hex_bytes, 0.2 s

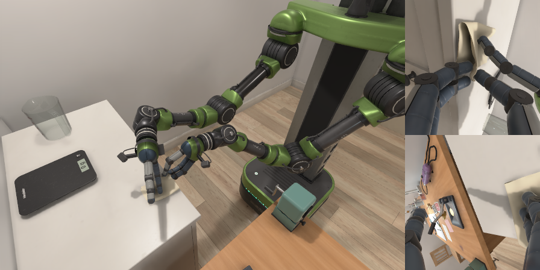R -139 516 317, 16 65 -75, -14 76 63, 126, tips 0 -75 146, 12 73 147, -12 73 147. L -117 564 420, -72 50 -48, -42 -87 -27, 2, tips 0 11 146, 12 -8 146, -12 -9 147. Camera 1366, 0 68 73, 100 1 0

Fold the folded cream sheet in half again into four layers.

7FC80A7FF8008008000008008008008008008008008008007ED7CD790800800800E508008008008007DF7F48007F8801
